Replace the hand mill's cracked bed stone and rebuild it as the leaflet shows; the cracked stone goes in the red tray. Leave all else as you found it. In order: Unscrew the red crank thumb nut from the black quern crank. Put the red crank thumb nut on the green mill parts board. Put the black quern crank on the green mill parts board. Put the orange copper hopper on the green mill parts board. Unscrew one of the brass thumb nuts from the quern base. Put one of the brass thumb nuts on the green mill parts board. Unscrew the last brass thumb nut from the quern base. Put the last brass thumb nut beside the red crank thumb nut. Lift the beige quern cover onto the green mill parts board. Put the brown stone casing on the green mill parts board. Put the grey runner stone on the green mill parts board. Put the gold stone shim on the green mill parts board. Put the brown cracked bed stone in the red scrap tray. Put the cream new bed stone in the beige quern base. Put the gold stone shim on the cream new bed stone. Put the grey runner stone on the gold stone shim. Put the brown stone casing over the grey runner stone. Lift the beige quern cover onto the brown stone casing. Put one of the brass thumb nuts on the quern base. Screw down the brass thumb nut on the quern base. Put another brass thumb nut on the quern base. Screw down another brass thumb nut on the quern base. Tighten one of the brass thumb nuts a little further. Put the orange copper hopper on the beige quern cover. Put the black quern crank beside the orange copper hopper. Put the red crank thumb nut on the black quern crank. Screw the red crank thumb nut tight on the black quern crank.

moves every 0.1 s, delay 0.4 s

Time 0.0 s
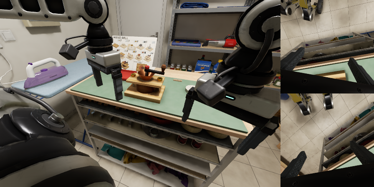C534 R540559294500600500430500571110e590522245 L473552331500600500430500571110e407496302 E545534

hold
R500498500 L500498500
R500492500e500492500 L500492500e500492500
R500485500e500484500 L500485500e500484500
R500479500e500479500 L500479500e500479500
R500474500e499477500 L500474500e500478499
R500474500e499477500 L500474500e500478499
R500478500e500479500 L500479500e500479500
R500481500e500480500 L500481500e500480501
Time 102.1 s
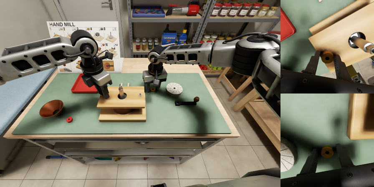C549 R518618356500600500402500483044e572540315 L461594329500600500567500425036e401541289 E492549

L500499500500560500500
L500499500500560500500
L500500500500560500500
L500501500500560500500
L500500500500560500500
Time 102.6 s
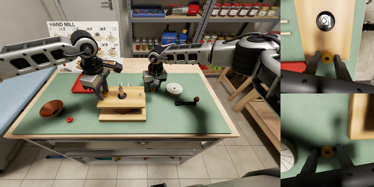C549 R518618356500600500402500483044e572540315 L461594329500600500452500412036e401539289 E492549

L500500500500559500500
L500500500500559500500
L500500500500560500500
L500500500500552500484
L500500500500510500500
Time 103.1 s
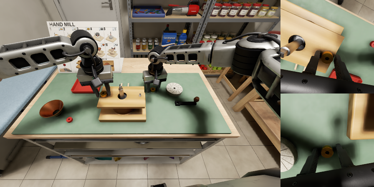C549 R518618356500600500402500483044e572540315 L461594329500600500400500505036e401538289 E492549

L500500500500465500500
L500500500500444500500e500500500
L500500500500441500500
L500500500500440500500
L500500500500440500490
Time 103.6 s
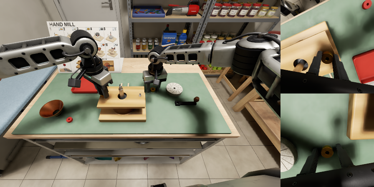C549 R518618356500600500402500483044e572540315 L461594329500600500410500543027e401538289 E492549

L500500500500440500500
L499500500500440500500e500500500
L499500500500440500500
L499500500500440500500
L499500500500440500500
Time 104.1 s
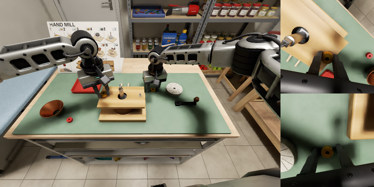C549 R518619356500600500402500483044e571540315 L461594329500600500415500447027e401539289 E492549

L499500500500440500500
L499500500500440500500
L499500500500441500500
L499500500500441500500e498499499
L499500500500440500500
